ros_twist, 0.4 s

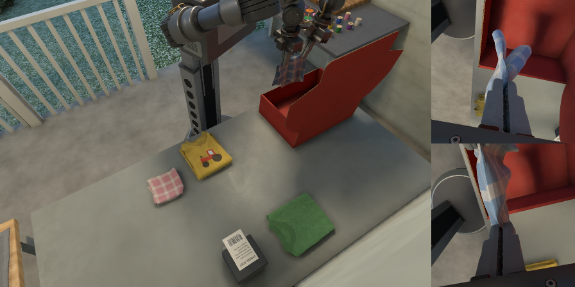R 392 11 1111, 1 3 -100, 94 -35 0, 3. L 427 106 1111, -11 -31 -94, 94 -35 0, 3. Base. Camera 776 -812 1777, -41 41 -82, 75 66 -5

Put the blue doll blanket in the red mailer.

right_twist: {linear: {x: 0.086, y: -0.005, z: -0.052}, angular: {x: -0.07, y: -0.18, z: 0.03}}
right_gripper: {position: 0.000}
left_twist: {linear: {x: 0.083, y: -0.003, z: -0.053}, angular: {x: -0.07, y: -0.18, z: 0.04}}
left_gripper: {position: 0.000}
cmd_vel: {linear: {x: 0.000, y: 0.000}, angular: {z: 0.000}}
